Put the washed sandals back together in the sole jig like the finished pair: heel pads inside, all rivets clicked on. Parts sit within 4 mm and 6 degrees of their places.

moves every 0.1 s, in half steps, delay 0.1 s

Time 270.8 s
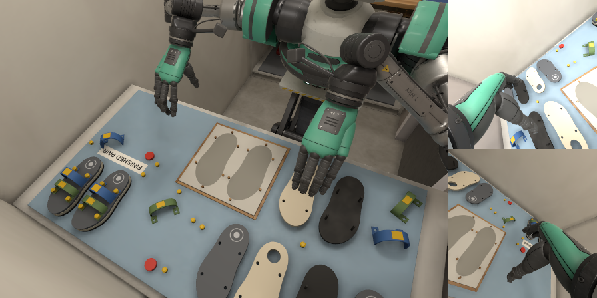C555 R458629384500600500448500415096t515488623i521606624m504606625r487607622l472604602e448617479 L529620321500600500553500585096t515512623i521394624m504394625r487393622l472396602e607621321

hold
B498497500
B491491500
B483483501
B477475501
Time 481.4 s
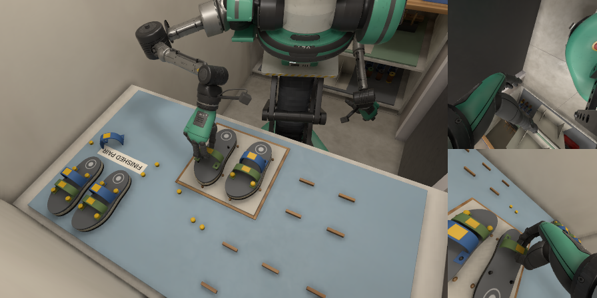C555 R469665365499600500451500413017t515530624i524562625m506562625r490543556l478542551e427627452 L622737457496561579428443540096t515512623i521394624m504394625r487393622l472396602e616661507

R500504500
R500506500
R498506500
R500504500500498498500
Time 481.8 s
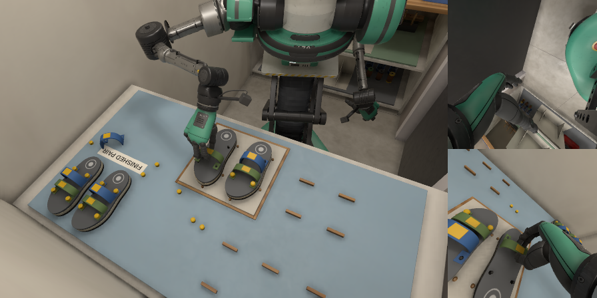C555 R469666365499600501451500413017t515530624i524562625m506562625r490543556l478542551e427627452 L622737457496561579428443540096t515512623i521394624m504394625r487393622l472396602e616661507

R500502500
hold
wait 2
R500502500
R500504502498500502500
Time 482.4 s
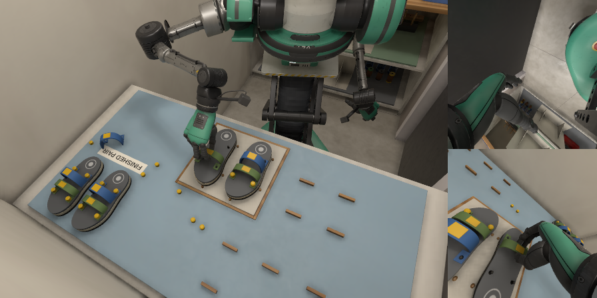C555 R469667365500600501452500412017t515530624i524562625m506562625r490543556l478542551e427627453 L622737457496561579428443540096t515512623i521394624m504394625r487393622l472396602e616661507

hold
hold
hold
R500502500
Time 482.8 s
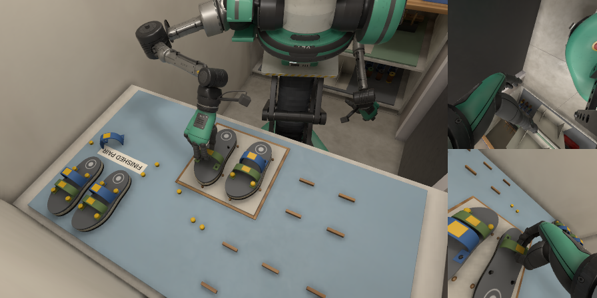C555 R469667365499600500452499412017t515530624i524562625m506562625r490543556l478542551e427627453 L622737457496561579428443540096t515512623i521394624m504394625r487393622l472396602e616661507

hold
R500504502
R500504502
R502504502
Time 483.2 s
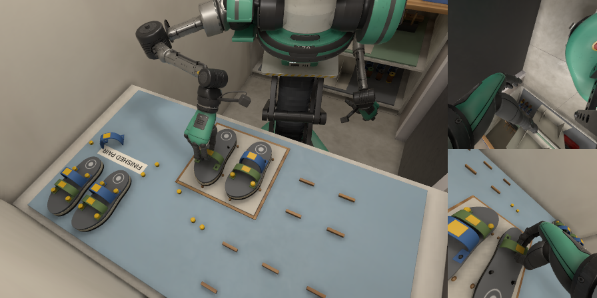C555 R469668365499600500452499412017t515530624i524562625m506562625r490543556l478542551e427628454 L622737457496561579428443540096t515512623i521394624m504394625r487393622l472396602e616661507

hold
hold
hold
hold
R500502500500498500500
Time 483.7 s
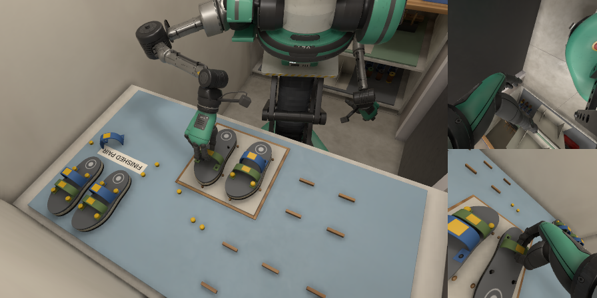C555 R469668365499600500452499412017t515530624i524562625m506562625r490543556l478542551e427628454 L622737457496561579428443540096t515512623i521394624m504394625r487393622l472396602e616661507

hold
R500504500
R498504498
hold
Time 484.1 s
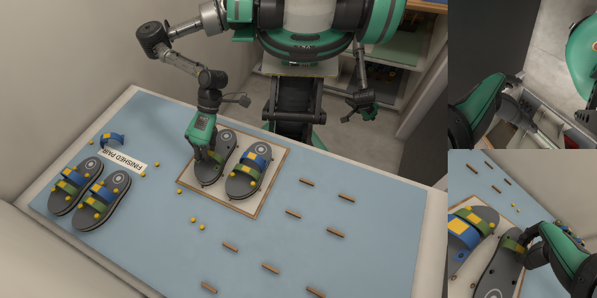C555 R469669365499600500453499412017t515530624i524562625m506562625r490543556l478542551e427628454 L622737457496561579428443540096t515512623i521394624m504394625r487393622l472396602e616661507

R500500500
hold
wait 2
R500500502t501510498i499495499m500494498
Rt500503499i500498499m500498499
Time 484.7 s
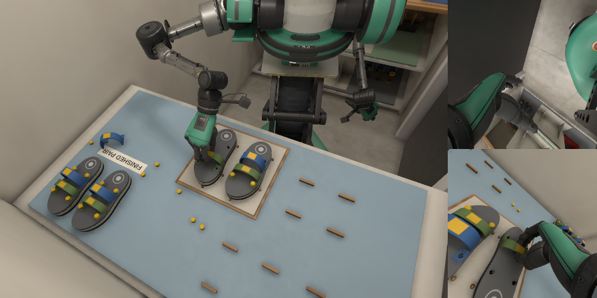C555 R469669365499600500453499412017t515530624i524562625m507562625r490543556l478542551e427628454 L622737457496561579428443540096t515512623i521394624m504394625r487393622l472396602e616661507

R500500500t500499500i500501500m500501500
Rt500499500m500501500
Rt500499500i500502500m500502500
Rt500498500i500503500m500503500
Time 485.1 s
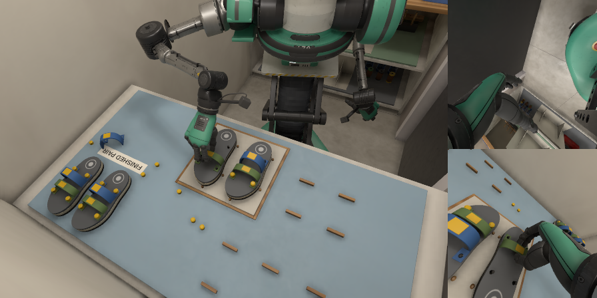C555 R469670365499600500453499412021t515528624i524564625m507564626r490543556l478542551e427628454 L622737457496561579428443540096t515512623i521394624m504394625r487393622l472396602e616661507

Rt500496500i500505500m500506500r500499501l500499501
Rr500499502l500500503
Rt500498500r500498506l500499503
Ri500501500r500499504l501498506
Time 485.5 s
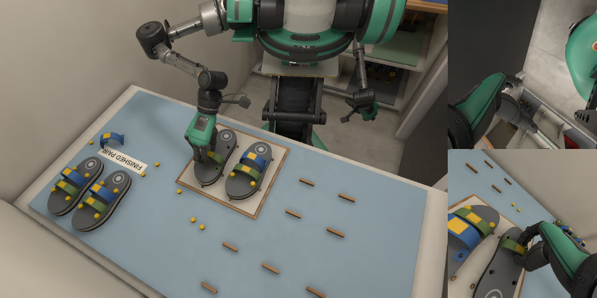C555 R469670365499600500453499412030t515524624i524569625m507570626r490542558l478541553e427628454 L622737457496561579428443540096t515512623i521394624m504394625r487393622l472396602e616661507

Rt500498500i500502500m500502500r500499507l501499503
Rt500497500i500503500m500503500r500499505l500500503
Rl500500502
hold
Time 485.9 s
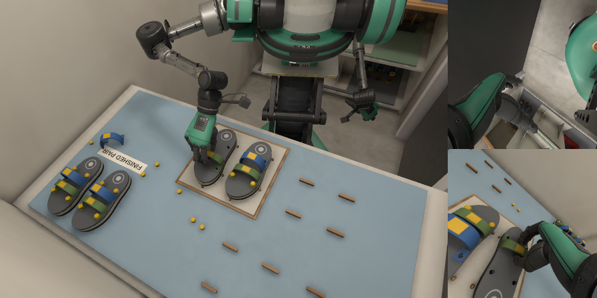C555 R469670365499600500453499412035t515522624i524572625m507572626r490540565l478540558e427628454 L622737457496561579428443540096t515512623i521394624m504394625r487393622l472396602e616661507

Rr500500501
hold
Rl501499501
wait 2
R500492500
R498484502
R494472503
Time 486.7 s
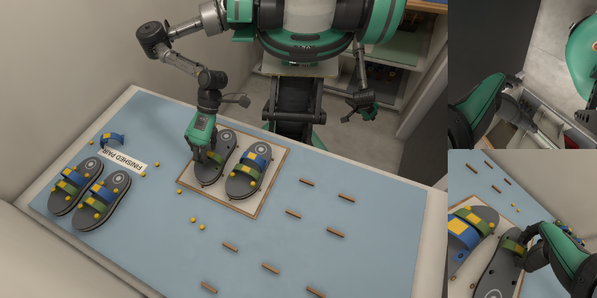C555 R469668365499600500453499412036t515521624i524572625m507573626r490540566l479539559e427628454 L622737457496561579428443540096t515512623i521394624m504394625r487393622l472396602e616661507

R485464504
R473460509
R456458511500498500500i500501500
R442468515500492500500
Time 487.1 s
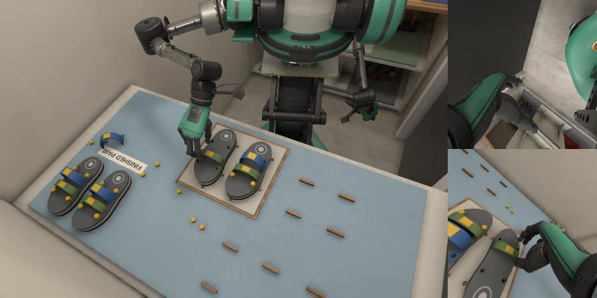C555 R463660367499600499453499411036t515521624i524572625m507573626r490540566l479539559e426624458 L622737457496561579428443540096t515512623i521394624m504394625r487393622l472396602e616661507

R431480520500486498500t500499500
R422492525500482498500
R418498526500480500500i500501500m500501500
R418498528500480500500t500499500
